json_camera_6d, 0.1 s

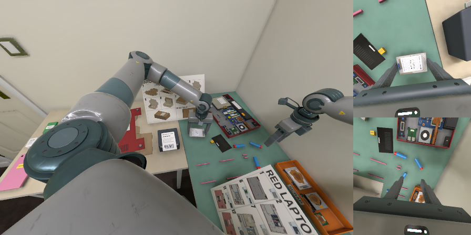R 472 117 575, 1 66 75, 94 -26 22, 60. L 133 95 767, 0 65 76, -100 -5 4, 99. Base. Head 40 49. Camera 664, 0 -66 -75
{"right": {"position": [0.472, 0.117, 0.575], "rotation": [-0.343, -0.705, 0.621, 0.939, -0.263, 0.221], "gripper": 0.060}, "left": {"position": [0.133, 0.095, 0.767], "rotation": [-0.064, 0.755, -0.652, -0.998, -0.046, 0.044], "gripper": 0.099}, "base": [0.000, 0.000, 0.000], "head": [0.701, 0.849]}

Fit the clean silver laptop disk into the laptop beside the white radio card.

{"right": {"position": [0.472, 0.117, 0.575], "rotation": [-0.343, -0.705, 0.621, 0.939, -0.263, 0.221], "gripper": 0.060}, "left": {"position": [0.132, 0.086, 0.756], "rotation": [-0.065, 0.755, -0.653, -0.998, -0.047, 0.044], "gripper": 0.089}, "base": [0.000, 0.000, 0.000], "head": [0.700, 0.849]}
